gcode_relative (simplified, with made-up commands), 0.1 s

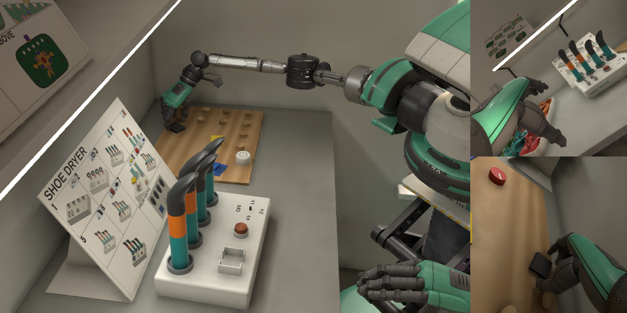R 485 -741 35, 5 -18 -98, 95 31 -1, 36, tips 15 11 125, 15 82 126, 6 43 74, -10 41 65, -22 39 59. L 553 245 201, 41 -46 -79, -52 59 -62, 96, tips 15 12 123, 21 -106 124, 4 -106 125, -13 -107 122, -28 -104 102. Base. Camera 1035 565 806, -43 -72 -54, -86 51 1

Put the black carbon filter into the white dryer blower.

T1 G91 G1 X0.1 Y0.0 Z-1.9 A0.0 B0.0 C0.0 S31.4
T1 M100 (thumb) -0.1 -5.4 1.0
T1 M100 (index) 0.0 5.4 1.0
T1 M100 (middle) 0.0 1.0 2.8
T1 M100 (ring) 0.0 0.0 3.0
T1 M100 (little) 0.0 0.0 2.0
